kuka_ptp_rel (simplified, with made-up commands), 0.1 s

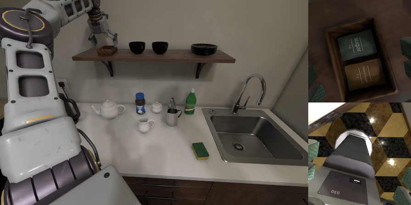R joints 146 17 -88 77 -38 115 -106, 353 8 676, 0 0 -100, 0 -100 0, 112. L joints -5 124 -6 46 120 -80 5, 437 892 521, 30 30 -91, 71 -71 0, 112. Torso joints 462. Camera 85 71 659, 56 63 -54, 75 -67 0

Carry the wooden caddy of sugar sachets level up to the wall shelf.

R: GRIP(112.0)
L: PTP_REL {A1 2.08, A2 0.41, A3 -0.67, A4 1.44, A5 -0.61, A6 -0.71, A7 0.67}
